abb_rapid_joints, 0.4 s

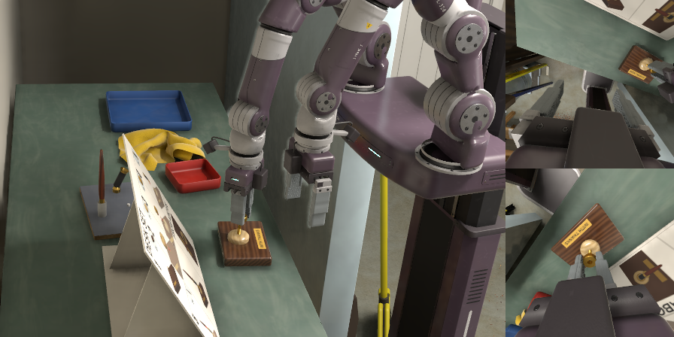R joints -26 33 37 91 0 19 -109, 390 -28 935, 0 0 -100, 71 71 0, 24. L joints -3 16 12 128 0 24 3, 351 173 1068, 0 0 -100, 0 -100 0, 94. Torso joints 825. Base. Camera 1005 1367 1847, -37 -81 -46, -92 37 8
T_ROB_R: MoveAbsJ [-25.9,32.6,37.4,91.2,0.3,18.9,-109.4], vmax, fine, tool0;
T_ROB_R: g_MoveTo 23.9;
T_ROB_L: MoveAbsJ [-3.2,15.8,12.4,127.7,-0.1,24.1,3.4], vmax, fine, tool0;
T_ROB_L: g_MoveTo 94.0;
Set_torso [825.4];
Set_base [0.0,0.0,0.0];

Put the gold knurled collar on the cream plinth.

T_ROB_R: MoveAbsJ [-25.7,36.7,38.5,88.7,0.2,15.9,-109.5], vmax, fine, tool0;
T_ROB_R: g_MoveTo 0.0;
Set_base [0.1,0.0,0.0];
